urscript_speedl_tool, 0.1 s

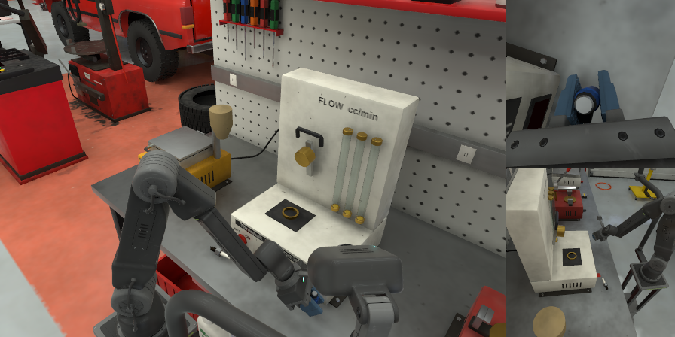R 150 746 538, 62 77 -18, -28 0 -96, 21. Camera 815, 0 54 84, 100 0 0

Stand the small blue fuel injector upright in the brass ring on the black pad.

speedl(in_tool([0.047, -0.059, -0.170, 0.17, 0.00, -0.20]), a=5)
rq_move(255)
